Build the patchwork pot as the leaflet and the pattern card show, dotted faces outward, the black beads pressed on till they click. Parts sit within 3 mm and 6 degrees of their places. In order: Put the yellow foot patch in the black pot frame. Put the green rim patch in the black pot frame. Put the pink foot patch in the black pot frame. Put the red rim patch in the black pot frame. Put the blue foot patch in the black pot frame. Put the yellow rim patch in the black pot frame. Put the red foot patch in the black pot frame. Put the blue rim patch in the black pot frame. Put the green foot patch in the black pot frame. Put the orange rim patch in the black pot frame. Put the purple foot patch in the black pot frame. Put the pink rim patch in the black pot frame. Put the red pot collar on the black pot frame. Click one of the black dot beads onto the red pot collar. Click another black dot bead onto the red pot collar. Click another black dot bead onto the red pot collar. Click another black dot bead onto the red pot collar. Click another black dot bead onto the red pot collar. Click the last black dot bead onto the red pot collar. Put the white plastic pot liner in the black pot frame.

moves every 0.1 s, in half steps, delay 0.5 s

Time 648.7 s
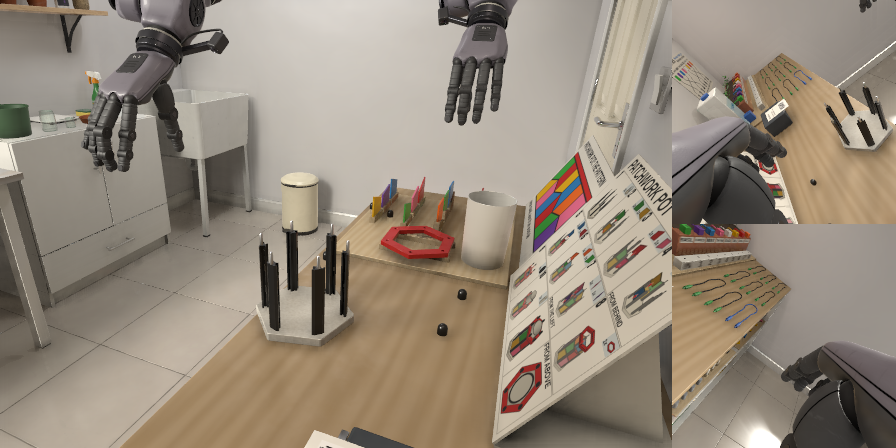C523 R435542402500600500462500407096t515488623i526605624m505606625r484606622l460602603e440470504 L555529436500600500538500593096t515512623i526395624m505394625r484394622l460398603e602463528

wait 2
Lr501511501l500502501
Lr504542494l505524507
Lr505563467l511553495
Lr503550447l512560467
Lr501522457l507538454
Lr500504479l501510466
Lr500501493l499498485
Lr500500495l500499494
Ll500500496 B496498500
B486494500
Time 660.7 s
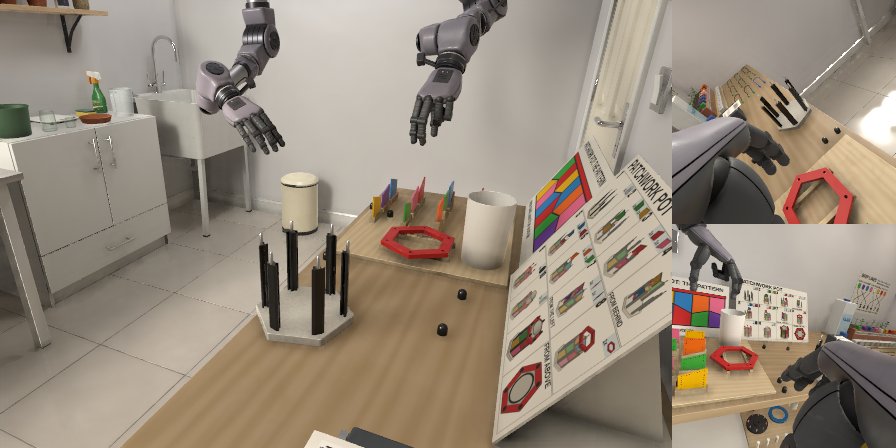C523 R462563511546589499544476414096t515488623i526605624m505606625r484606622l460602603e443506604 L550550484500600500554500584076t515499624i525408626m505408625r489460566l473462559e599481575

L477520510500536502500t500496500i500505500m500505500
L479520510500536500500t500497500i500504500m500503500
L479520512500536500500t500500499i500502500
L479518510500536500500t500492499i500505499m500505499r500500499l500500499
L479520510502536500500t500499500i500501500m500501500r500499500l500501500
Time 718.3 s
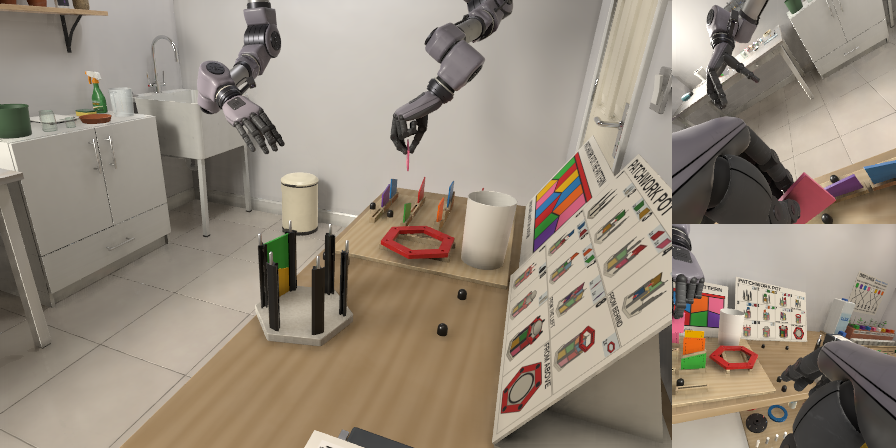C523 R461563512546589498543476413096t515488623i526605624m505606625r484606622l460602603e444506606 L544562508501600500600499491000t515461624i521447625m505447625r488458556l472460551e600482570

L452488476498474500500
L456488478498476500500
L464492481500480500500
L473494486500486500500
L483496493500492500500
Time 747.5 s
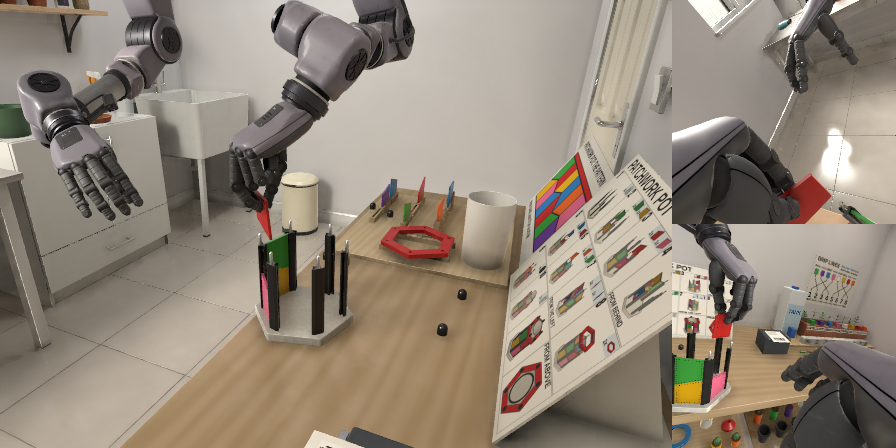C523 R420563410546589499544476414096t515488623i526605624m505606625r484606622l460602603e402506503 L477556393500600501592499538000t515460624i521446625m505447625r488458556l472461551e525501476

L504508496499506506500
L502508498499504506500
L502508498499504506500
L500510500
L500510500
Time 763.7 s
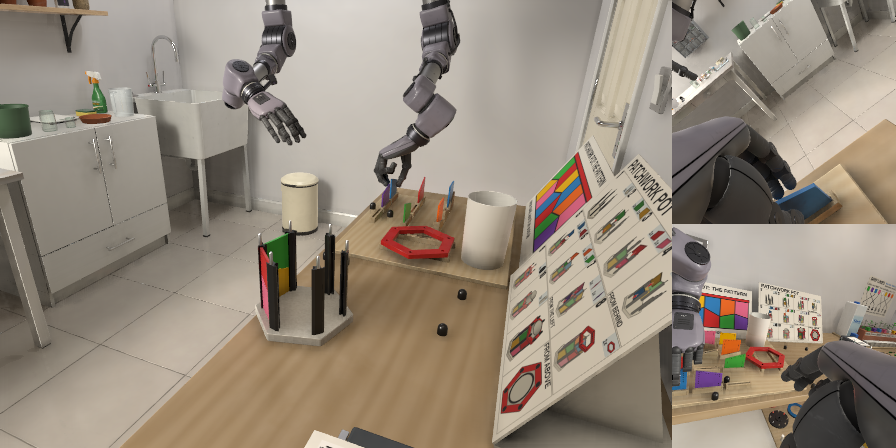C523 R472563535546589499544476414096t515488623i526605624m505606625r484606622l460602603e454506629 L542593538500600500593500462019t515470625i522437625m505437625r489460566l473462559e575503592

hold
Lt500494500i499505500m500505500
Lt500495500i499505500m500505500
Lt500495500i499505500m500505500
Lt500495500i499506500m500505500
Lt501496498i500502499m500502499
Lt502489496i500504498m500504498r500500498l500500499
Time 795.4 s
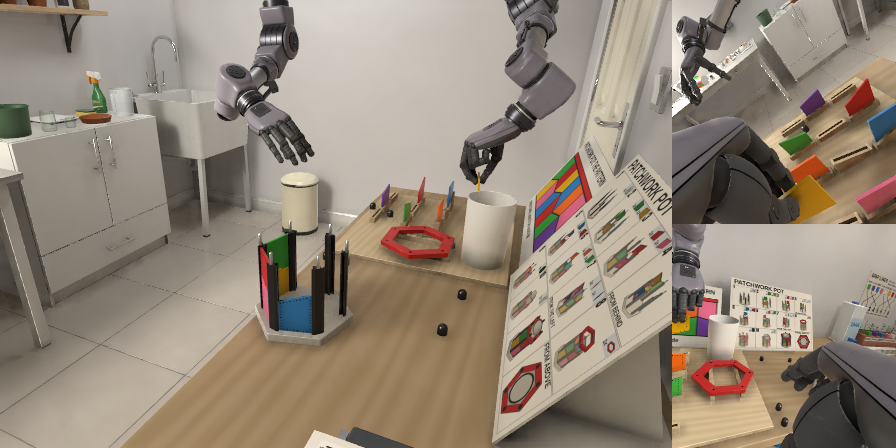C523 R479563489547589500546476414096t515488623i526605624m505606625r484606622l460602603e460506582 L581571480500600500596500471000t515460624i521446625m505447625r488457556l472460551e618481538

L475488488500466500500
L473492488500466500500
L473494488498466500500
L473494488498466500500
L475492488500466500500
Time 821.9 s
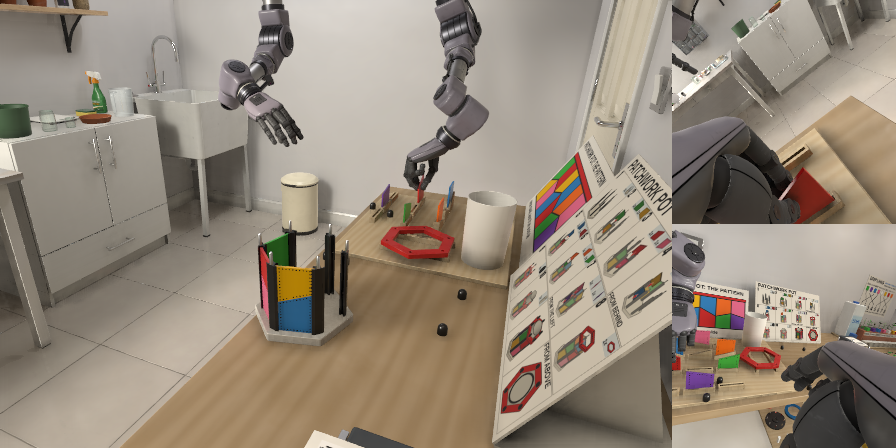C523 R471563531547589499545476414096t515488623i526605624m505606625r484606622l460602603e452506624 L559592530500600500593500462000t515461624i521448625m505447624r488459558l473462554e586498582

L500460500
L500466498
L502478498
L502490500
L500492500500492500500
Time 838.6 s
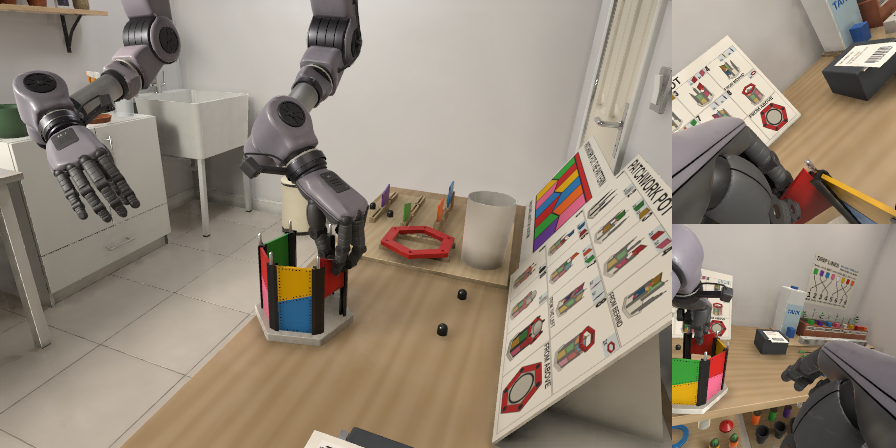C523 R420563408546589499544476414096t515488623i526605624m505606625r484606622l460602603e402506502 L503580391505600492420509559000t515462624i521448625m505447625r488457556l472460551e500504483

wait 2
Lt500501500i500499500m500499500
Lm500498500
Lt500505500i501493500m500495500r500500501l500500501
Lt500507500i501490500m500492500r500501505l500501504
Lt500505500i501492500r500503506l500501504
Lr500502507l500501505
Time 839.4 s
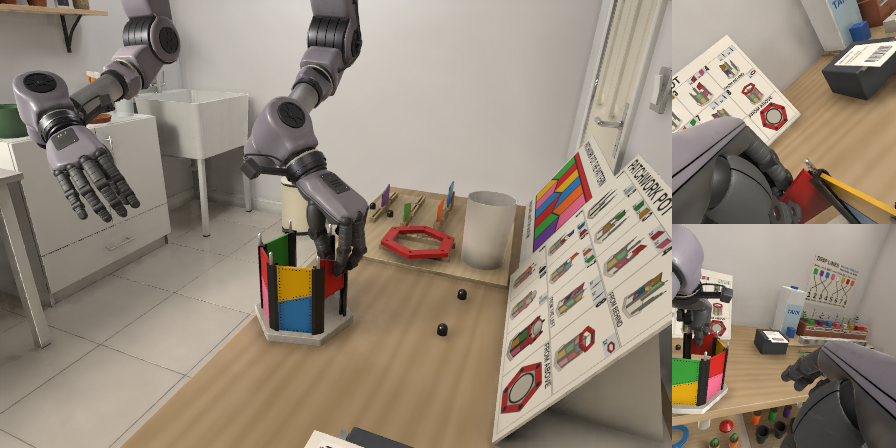C523 R420563408546589499544476414096t515488623i526605624m505606625r484606622l460602603e402506502 L503580391505600492420508559003t515464624i521446626m505446625r488457556l472460551e500504483

Lr500501505l500501504
L500500500r500500503l500501504
Lr500500503
Lr500500503
Lr500500504
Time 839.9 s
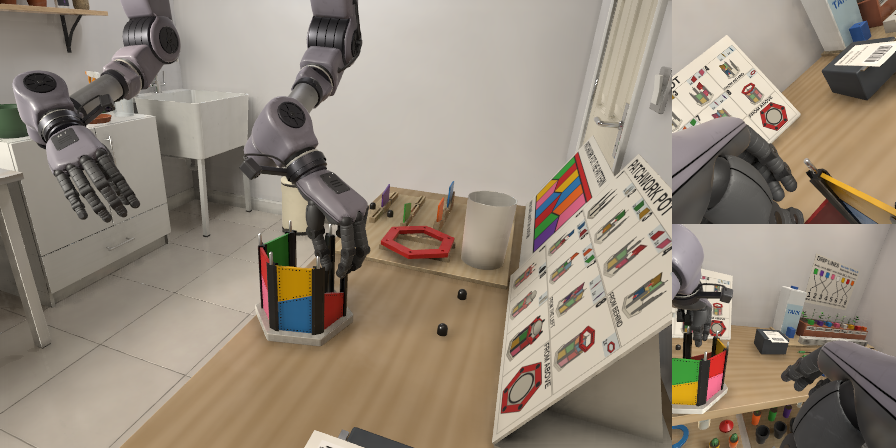C523 R420563408546589499544476414096t515488623i526605624m505606625r484606622l460602603e402506502 L503580391505600492420508559018t515470625i522437626m505437625r489460561l473461555e500504483

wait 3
L500496500
L500486500
L500472500
L500460500r500500498
L500456500
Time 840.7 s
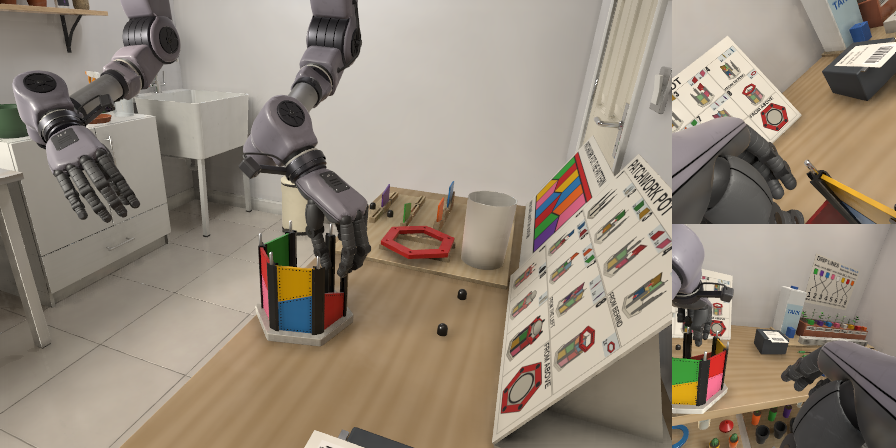C523 R420563408546589499544476414096t515488623i526605624m505606625r484606622l460602603e402506502 L503580391505600492420509559019t514470624i522437626m505437625r489460566l473462559e500504483

L500462500
L498478500
L498488500
L500492500500504500500
L502492500500510500500
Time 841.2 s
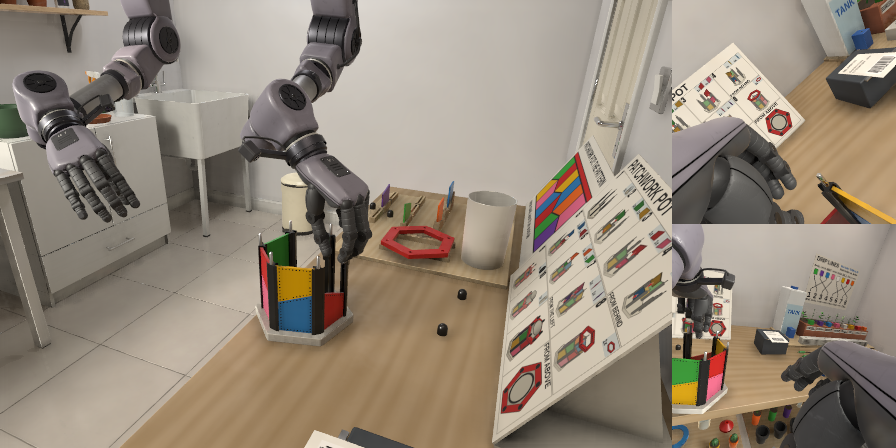C523 R420563408547589499544476414096t515488623i526605624m505606625r484606622l460602603e402506502 L503571391505600492420508559019t514470624i522436626m505437625r489460567l473462559e500503485

L502490500500522500500
L500488500500532500500
L500490502500534500500
L502490500502534500500
L504488500502536500500
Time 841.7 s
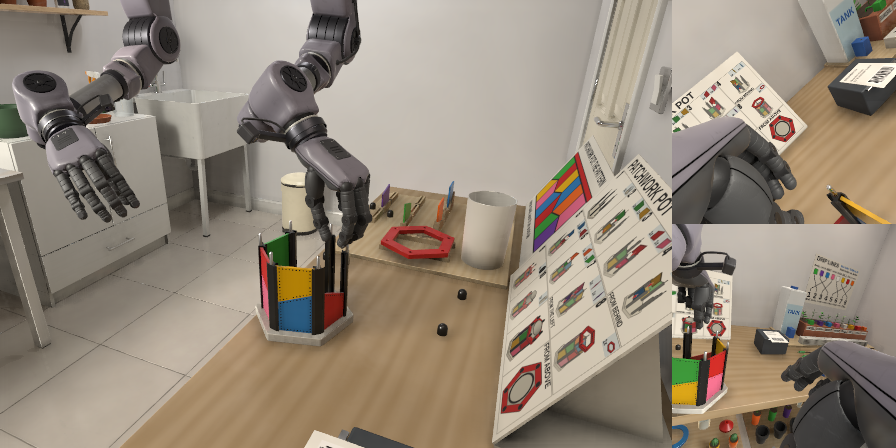C523 R420563408546589499544476414096t515488623i526605624m505606625r484606622l460602603e402506502 L503567391504600492422508562019t514470624i522436626m505437625r489460566l473462559e500502487

L504488502500536500500
L504490504500536502500
L506494503502534502500
L508494503502534500500
L508494503500536500500
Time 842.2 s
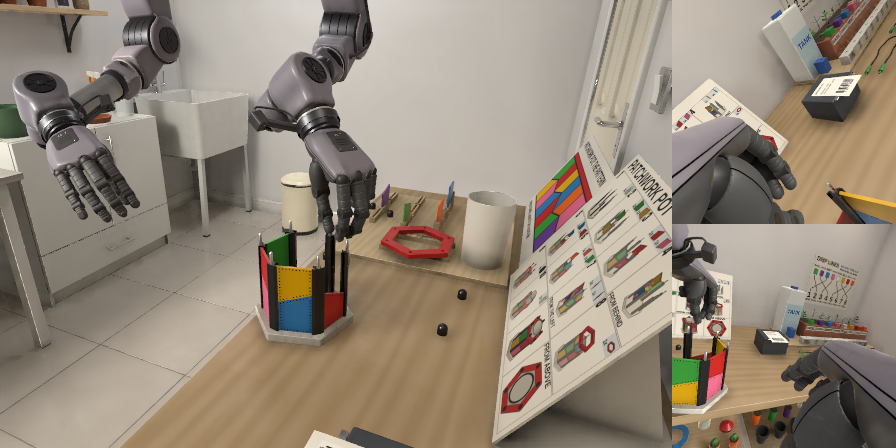C523 R420563408547589499544476414096t515488623i526605624m505606625r484606622l460602603e402506502 L503564391502600492445508583019t514470624i522436626m505437625r489460566l473462559e508500492

L510496505500536500500
L512496505502536500500
L510498505502534502500
L510498503500534502500
L510498503500534500500
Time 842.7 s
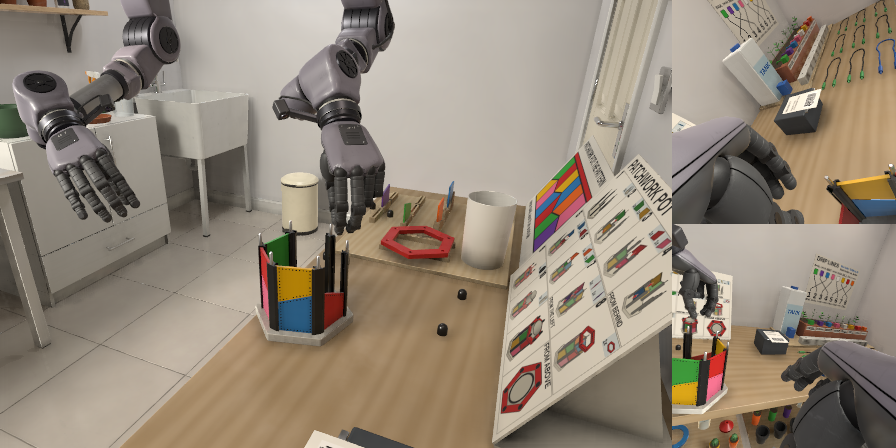C523 R420563408547589499544476414096t515488623i526605624m505606625r484606622l460602603e402506502 L505562392500600493472507596019t514470624i522436626m505437625r489460566l473462559e517497495

L510500505502536500500
L510502505502536500500
L512500505500534500500
L512498505502534500500
L510498505502536500500
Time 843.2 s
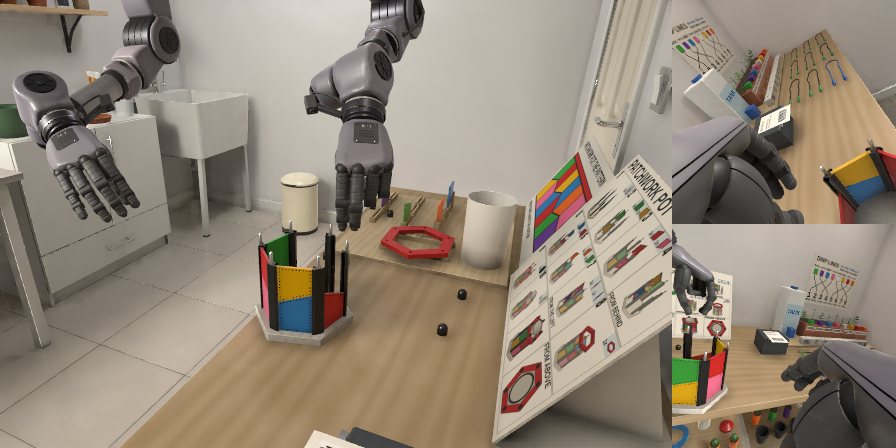C523 R420563408547589499544476414096t515488623i526605624m505606625r484606622l460602603e402506502 L508562393498600494506506600019t514470624i522436626m505437625r489460566l473462559e532492495

L510500505500536500500
L511500507502534500500
L510500505502534500500
L510500503500536498500
L512500503500536498500
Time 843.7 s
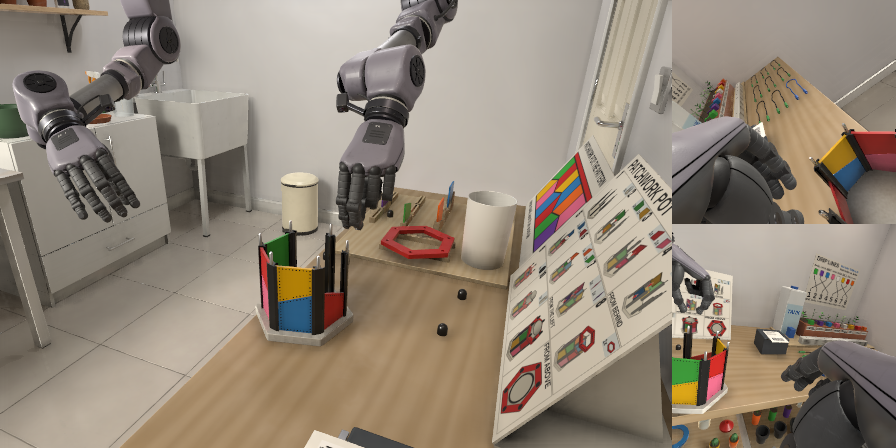C523 R420563408547589499544476414096t515488623i526605624m505606625r484606622l460602603e402506502 L510562394497600496538505592019t514470624i522436626m505437625r489460566l473462559e547485490

L510500503502534500500
L510500503502536500500
L510500503502536500500
L510500505502534498500
L510500505502534498500
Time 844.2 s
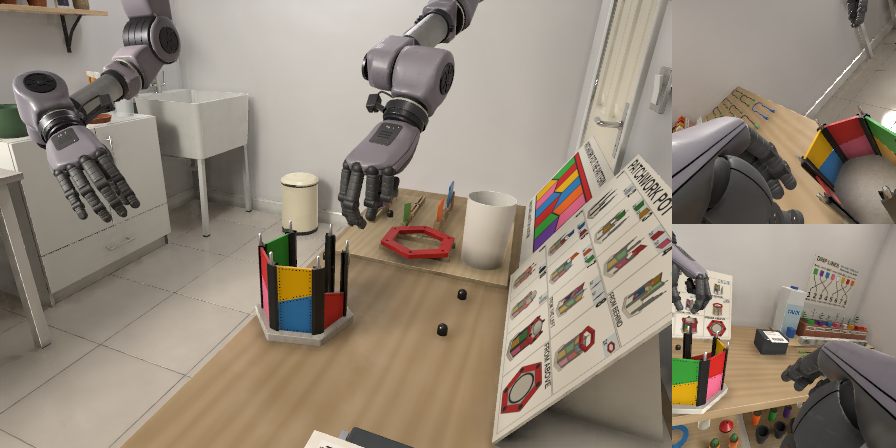C523 R420563408546589499544476414096t515488623i526605624m505606625r484606622l460602603e402506502 L514562396497600498569504572019t514470624i522436626m505437625r489460566l473462559e561476479

L510500505502536500500
L510498503500536500500
L510498503500536500500
L508500505502536500500
L508500505502534498500
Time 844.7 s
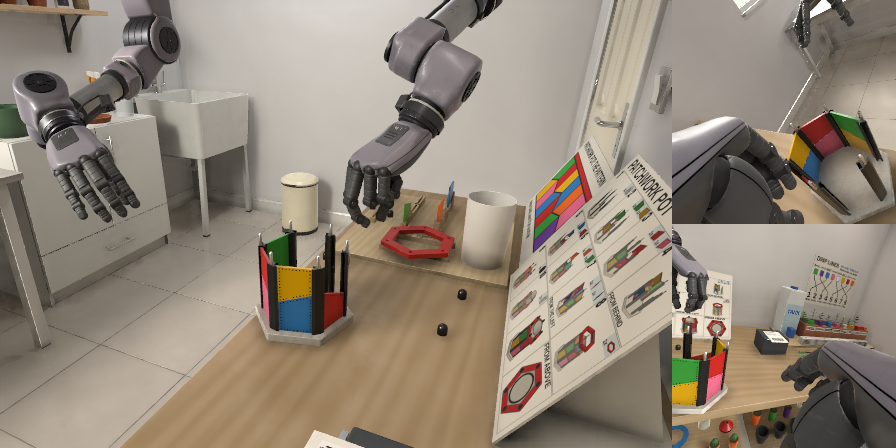C523 R420563408546589499544476414096t515488623i526605624m505606625r484606622l460602603e402506502 L517562397498600500589502545019t514470624i522436626m505437625r489460566l473462559e569469467

L510500505500534498500
L510500505500536500500
L510502505500536500500
L508502505500536498500
L510502505502534498500
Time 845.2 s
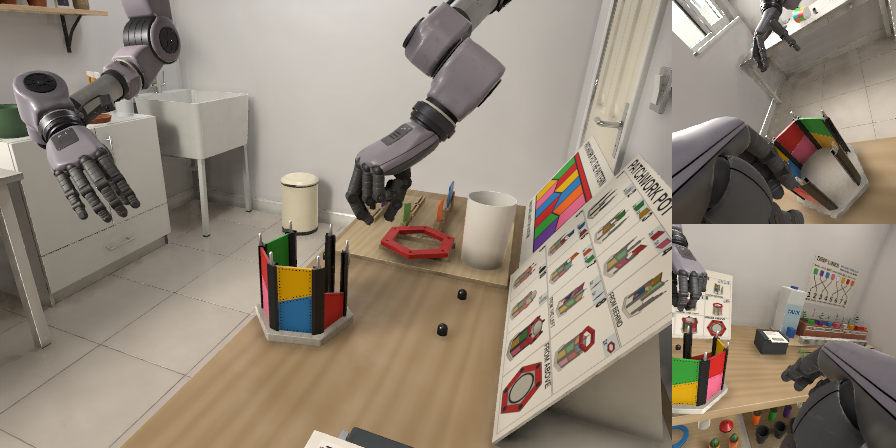C523 R420563408546589499544476414096t515488623i526605624m505606625r484606622l460602603e402506502 L519562398499600500599501516019t514470624i522436626m505437625r489460566l473462559e571466459

L510500505502532498500
L508500503500528498500
L506500501500522500500
L504500502500516500500
hold
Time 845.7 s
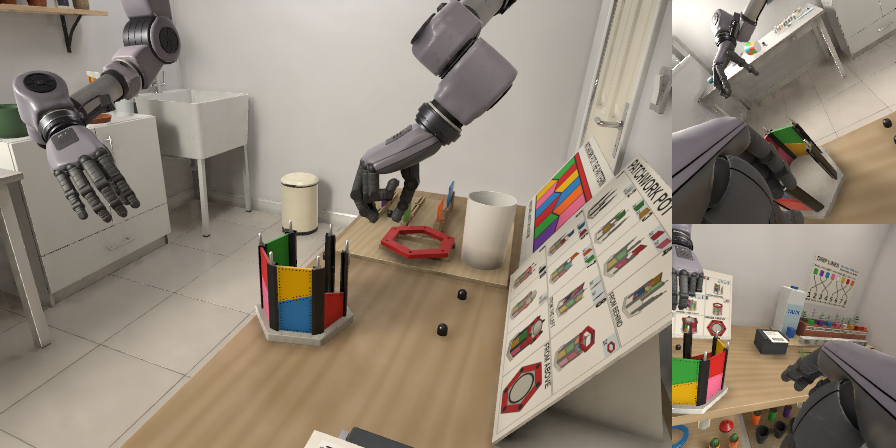C523 R420563408546589499544476414096t515488623i526605624m505606625r484606622l460602603e402506502 L522562400500600500599500483019t514470624i522436626m505437625r489460566l473462559e570468455

hold
hold
B496500500
B489500500
B481501500
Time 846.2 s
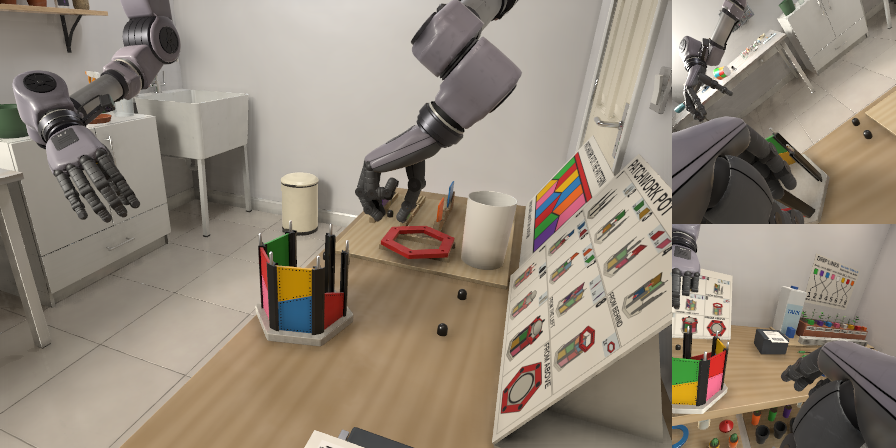C523 R420563408546589499544476414096t515488623i526605624m505606625r484606622l460602603e402506502 L524562400500600500593500462019t514470624i522436626m505437625r489460566l473462559e567472453

B473501500
L502500502 B465501500
B459501499
B452502499
B447502499
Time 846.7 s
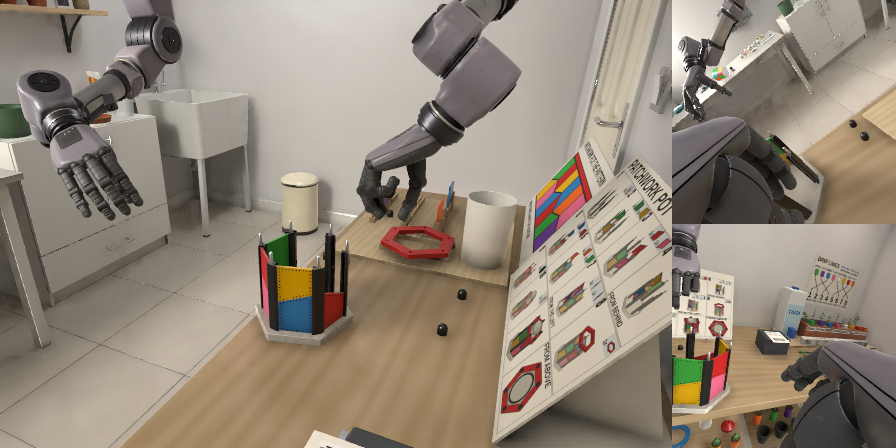C523 R421563411546589499544476414096t515488623i526605624m505606625r484606622l460602603e403506503 L525562403500600500593500462019t514470624i522436626m505437625r489460566l473462559e568472455

B442502500
B437502500
B434502499
B431502499
B431503500
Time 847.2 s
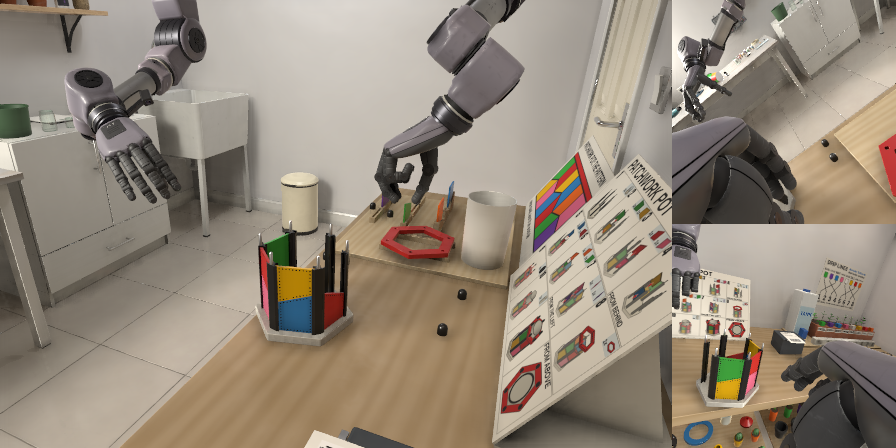C523 R431563433546589499544476414096t515488623i526605624m505606625r484606622l460602603e413506527 L535562426500600500593500462019t514470624i522436626m505437625r489460566l473462559e578472479

B429503500
B430502499
B431502499
B433502499
B435502499
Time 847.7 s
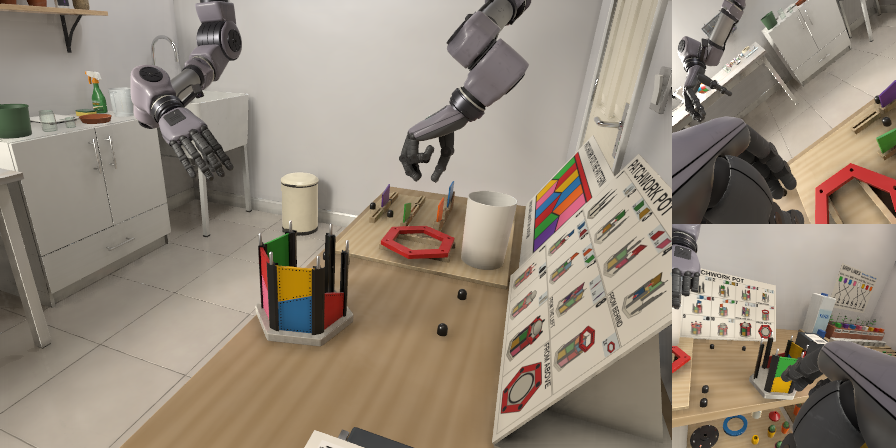C523 R444563463546589499544476414096t515488623i526605624m505606625r484606622l460602603e425506554 L548562455500600500593500462019t514470624i522436626m505437625r489460566l473462559e590472505

B439502500
B444502500
B449502499
B455502499
B461501500
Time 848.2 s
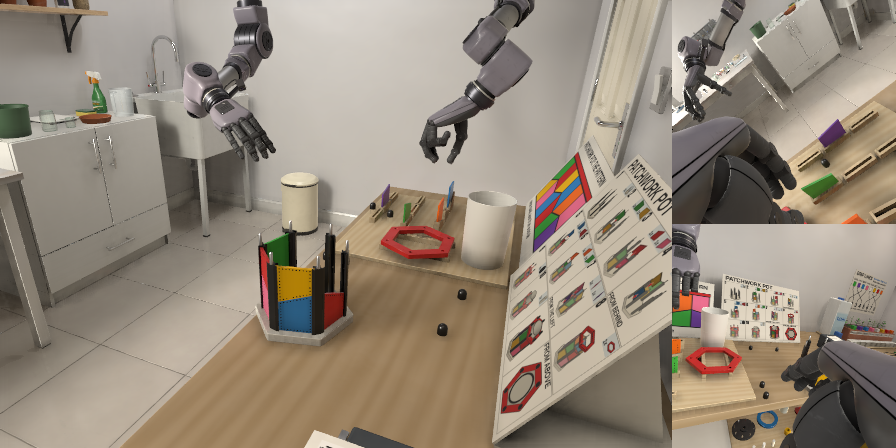C523 R460563498547589499544476413096t515488623i526605624m505606625r484606622l460602603e441506588 L563562490500600500592500462019t514470624i522436626m505437625r489460566l473462559e605472539

B468501500
B476501500
B483501500
B491500500
hold
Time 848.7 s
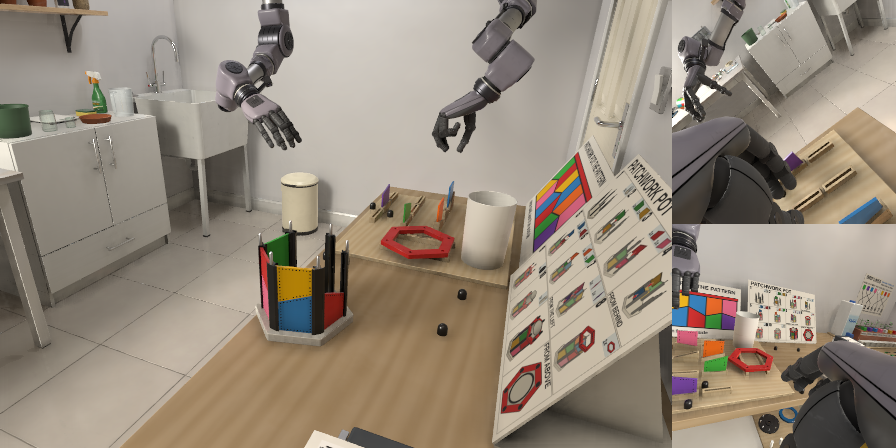C523 R471563524546589498544476413096t515488623i526605624m505606625r484606622l460602603e453506616 L575562516500600500592500462019t514470624i522436626m505437625r489460566l473462559e618472566

hold
hold
hold
hold
L500506500
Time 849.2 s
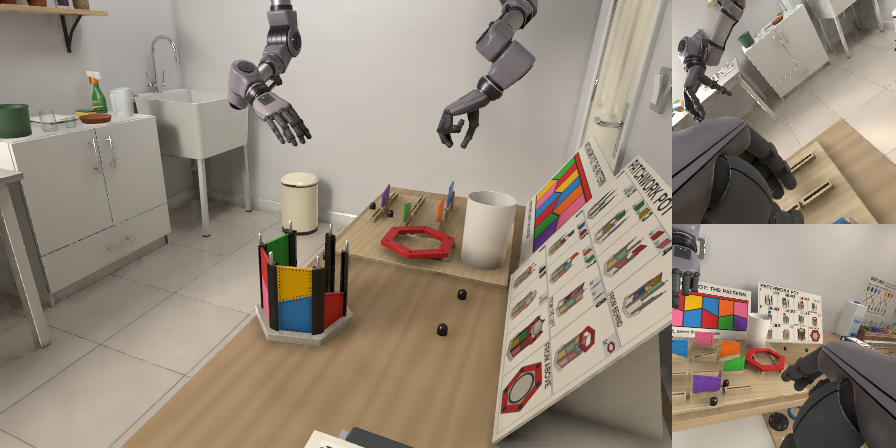C523 R475563533546589499544476413096t515488623i526605624m505606625r484606622l460602603e458506627 L579562525500600500592500462019t514470624i522436626m505437625r489460566l473462559e623472577

L498514500
L496522500
L498530498
L500536496
L498538496
L498540496
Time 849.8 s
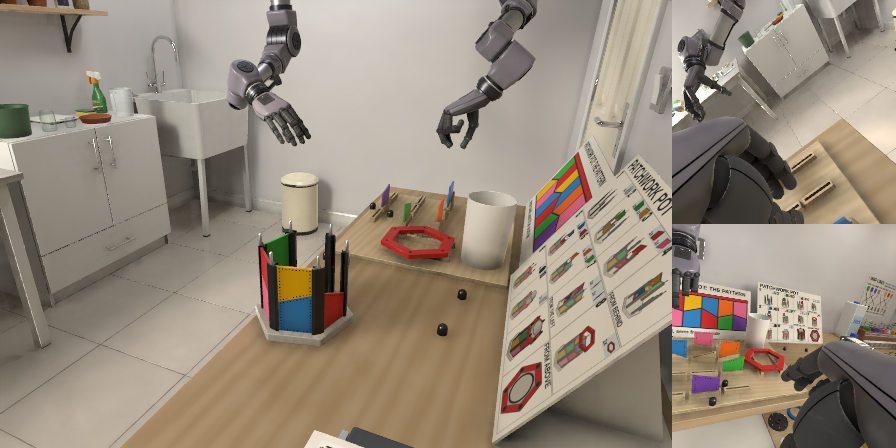C523 R475563533546589499544476413096t515488623i526605624m505606625r484606622l460602603e458506627 L579563525500600500592500462019t514470624i522436626m505437625r489460566l473462559e621474578

L498540496
L496538496
L496538498
L498538498
L500538500
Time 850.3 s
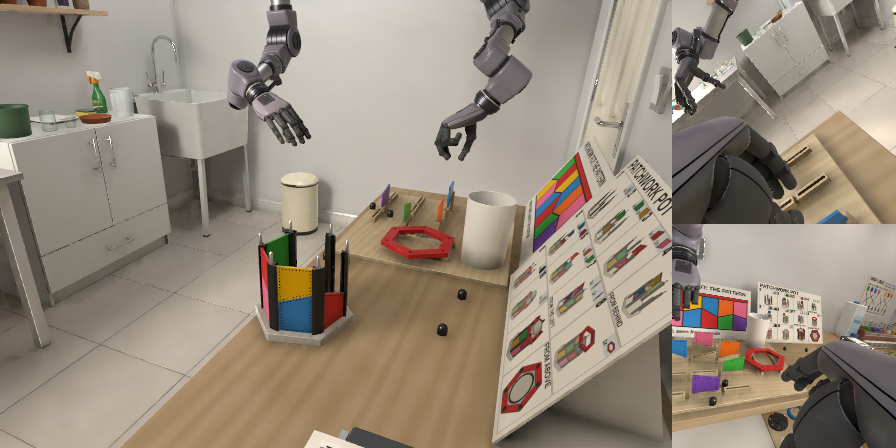C523 R475563533546589499544476413096t515488623i526605624m505606625r484606622l460602603e458506627 L578572524500600500592500462019t514470624i522436626m505437625r489460566l473462559e612483579

L500536500
L500530500
L500524498
L500518498
hold
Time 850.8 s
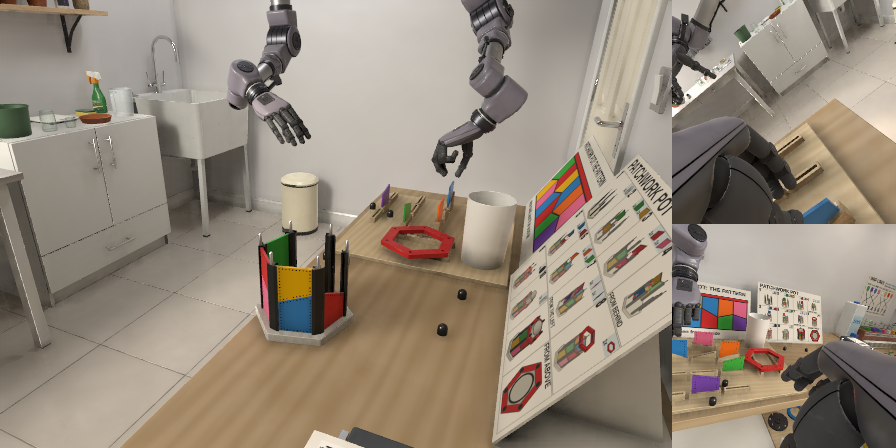C523 R475563533546589499544476413096t515488623i526605624m505606625r484606622l460602603e458506627 L577582523500600500592500462019t514470624i522436626m505437625r489460566l473462559e605489578

hold
hold
hold
hold
L500500498
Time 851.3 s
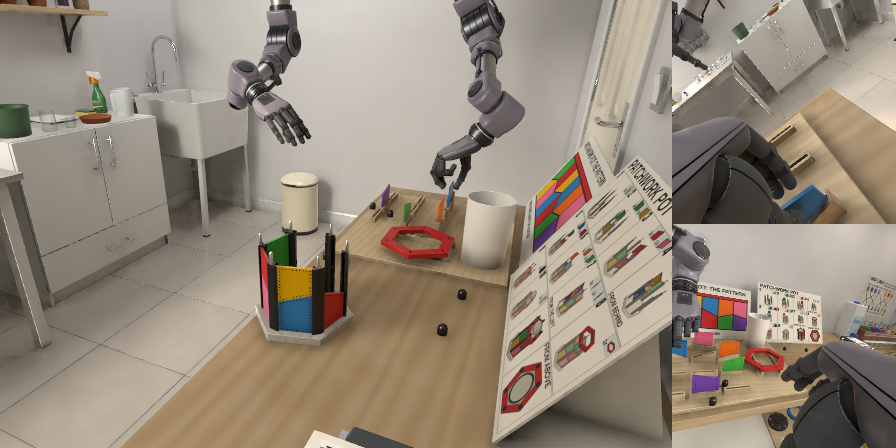C523 R475563533546589499544476413096t515488623i526605624m505606625r484606622l460602603e458506627 L577590523500600500592500462019t514470624i522436626m505437625r489460566l473462559e599493575

hold
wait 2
Lt501498500i500503500m500501500
Lt501494500i499506500m500505500
Li499506500
Lt500495500i499507500m500505500
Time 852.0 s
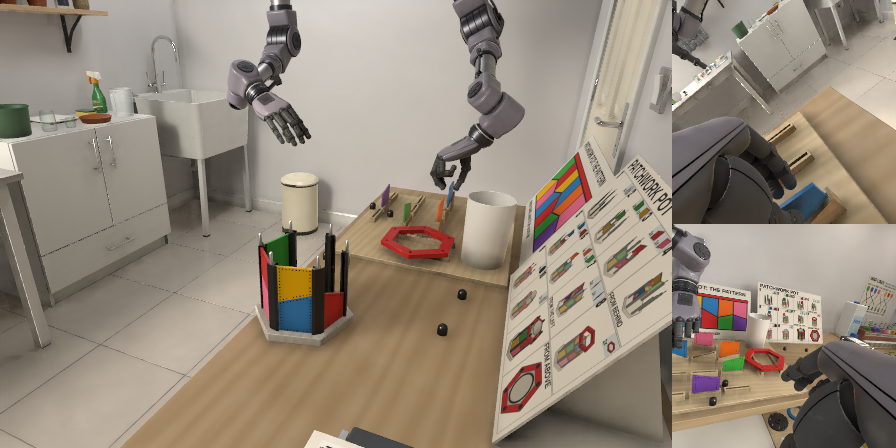C523 R475563533546589499544476413096t515488623i526605624m505606625r484606622l460602603e458506627 L577590523500600500592500462019t514470624i522436626m505437625r489460566l473462559e598494575

Lt500495500i499507500m500505500
Lt500495500i499506499m500505500
Lt500495500m500505500
Lt500498499i500503499m500501500
Lt501492497i499506498m500502498r500500499l500500499
Lt501485494i499509497m500505497r500500497l500500497
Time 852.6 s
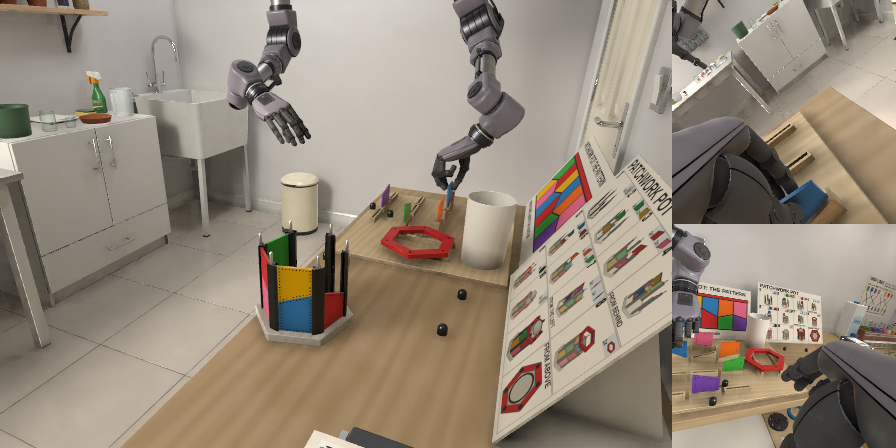C523 R475563533546589499544476413096t515488623i526605624m505606625r484606622l460602603e458506627 L577590523500600500592500462004t515463625i521445626m505443625r489460566l473462559e598494575

Lt502481493i499511496m500507496
Lr500500497
Lr500500497l500500498
Ll500500498
Lr500500497l500500498
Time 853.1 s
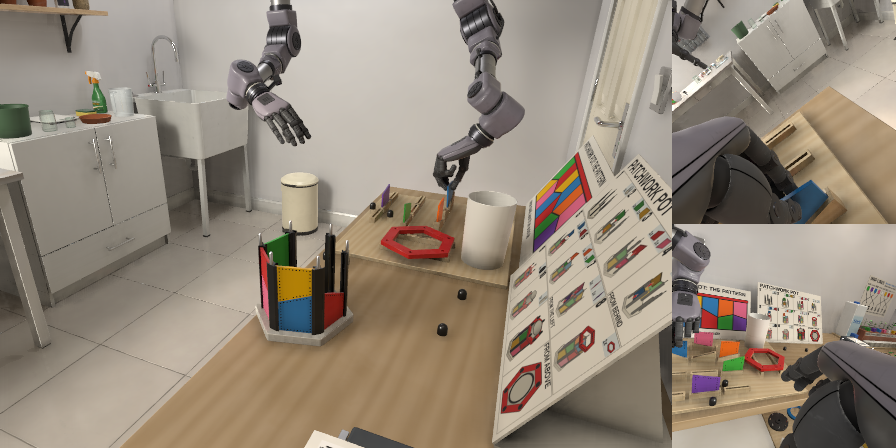C523 R475563533546589499544476413096t515488623i526605624m505606625r484606622l460602603e458506627 L577590523500600500592500462000t515462625i521447626m505446625r489460566l473462559e598494575

Ll500499498
Lr500499497l500499498
hold
L500494500r500499498l500499498
L500484498
L502474500
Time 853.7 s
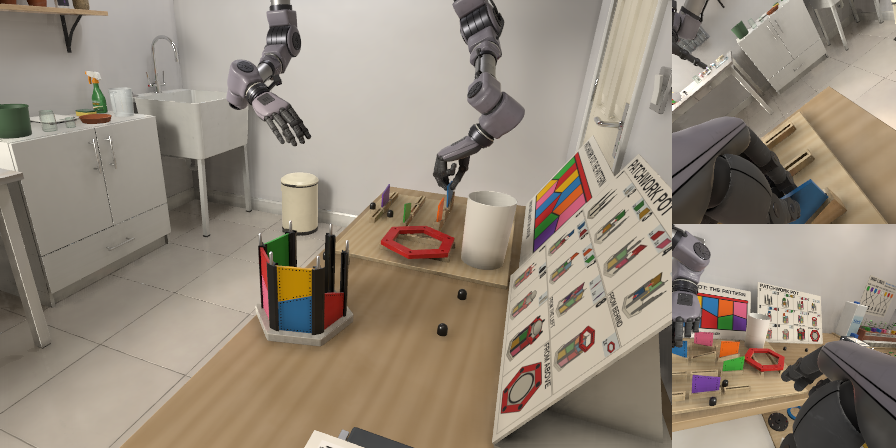C523 R475563533546589499544476413096t515488623i526605624m505606625r484606622l460602603e458506627 L577590523500600500592500462000t515461624i521447626m505446625r489460560l473462555e598494575

L502468500r500499499l500499499
L502462500
L500458498
L500458498
L498460500
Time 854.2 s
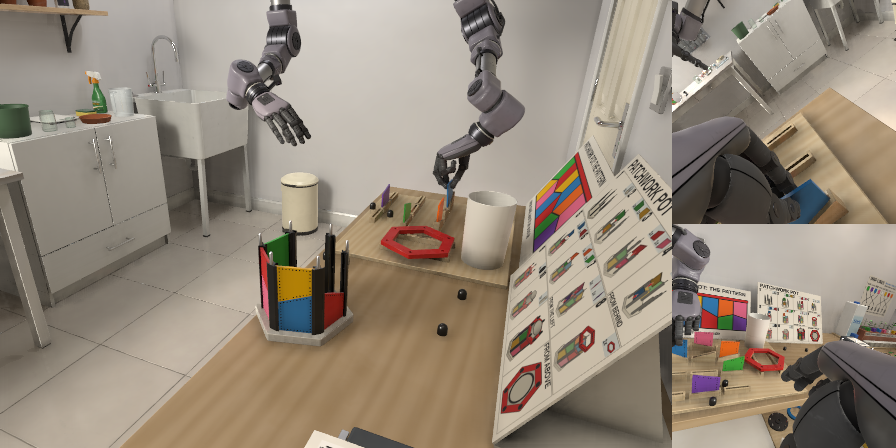C523 R475563533546589499544476413096t515488623i526605624m505606625r484606622l460602603e458506627 L577587523500600500592500462000t515461624i521447626m505446625r488459557l472461551e601492576

L498460500
L500466500
L500478498
L500488500500498502500
L500492500500490502500
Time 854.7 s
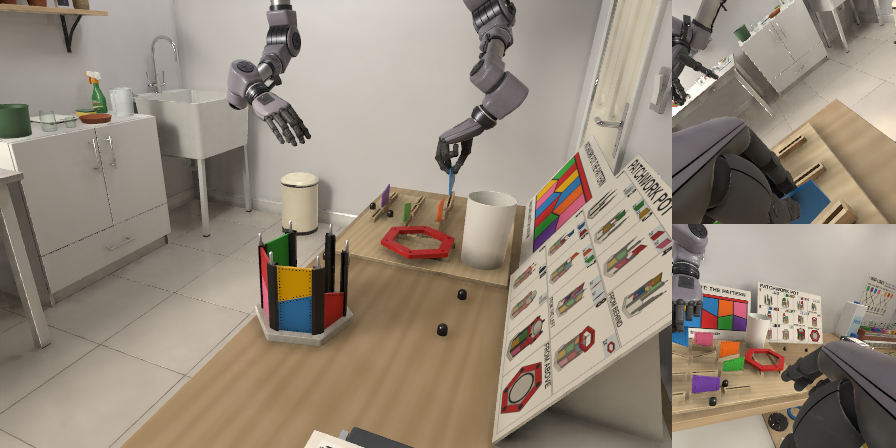C523 R475563533547588499544476413096t515488623i526605624m505606625r484606622l460602603e458506627 L578578523501600500592499462000t515461624i521447626m505446625r488458556l472460551e608487578

L502490502502482500500
L500488502502474500500
L500486500500468500500
L500486500498464500500
L502486500498462500500
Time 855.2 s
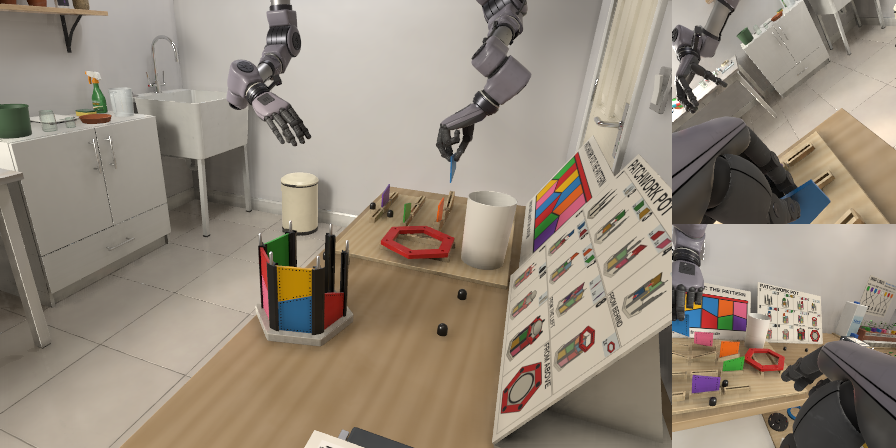C523 R475563533546589499544476413096t515488623i526605624m505606625r484606622l460602603e458506627 L577570523500600500593500462000t515461624i521447626m505446625r488458556l472460551e614481578

L500488500500462502500
L500488500500464500500
L500488500500464500500
L500488500500464500500
L500488500500464500500
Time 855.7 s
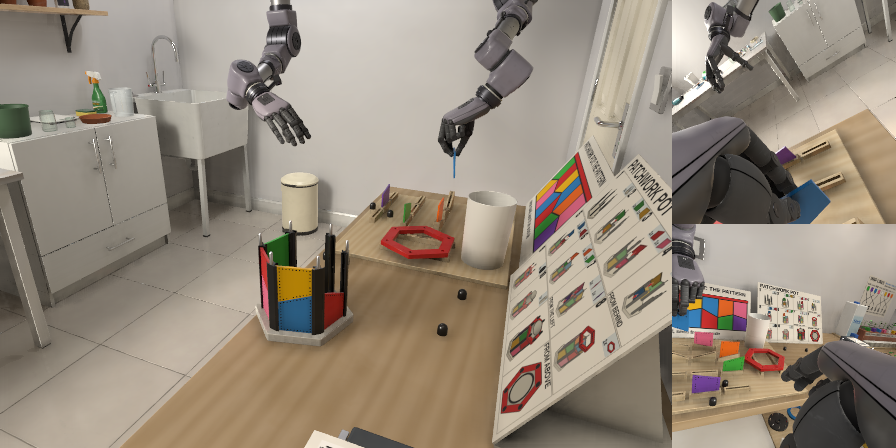C523 R475563533547588499544476413096t515488623i526605624m505606625r484606622l460602603e458506627 L577567523501600500599499487000t515461624i521447626m505446625r488458556l472460551e621474580

L496488500498466500500
L494488499498464500500t504483493i499512495r500499500
L494490499500464500500
L494490497500464500500
L492490497500464500500
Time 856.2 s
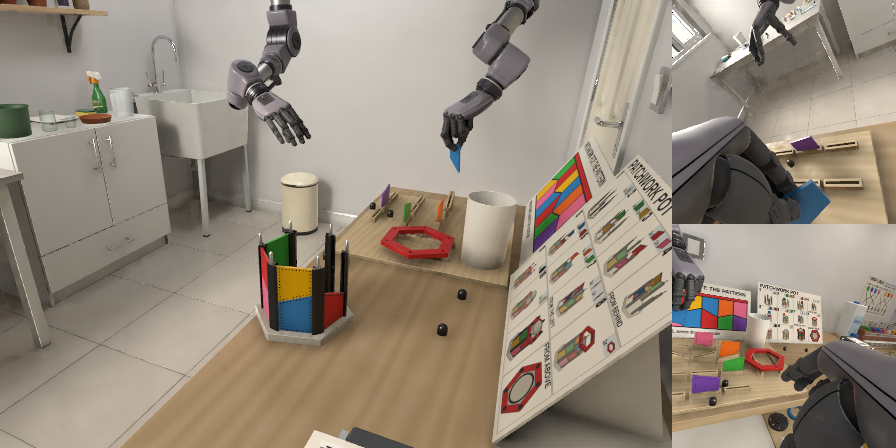C523 R475563533547588499544476413096t515488623i526605624m505606625r484606622l460602603e458506627 L577563523500600501597499526000t515461624i521447626m505446625r488458556l472460551e628463584

L490492497500464500500
L490492495498464500500
L490492495498462500500
L490494495500462500500
L490496495500464500500
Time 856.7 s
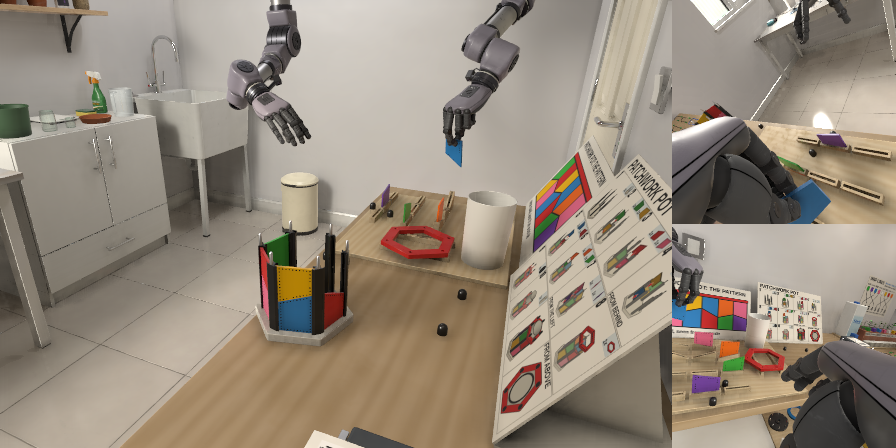C523 R475563533547588499544476413096t515488623i526605624m505606625r484606622l460602603e458506627 L576560522500600501584499554000t515461624i521448626m505447624r488457556l472460551e628463591

L487496493498464498500
L489496493498464498500
L490498495500464500500
L490498495500464500500
L488498495500462500500
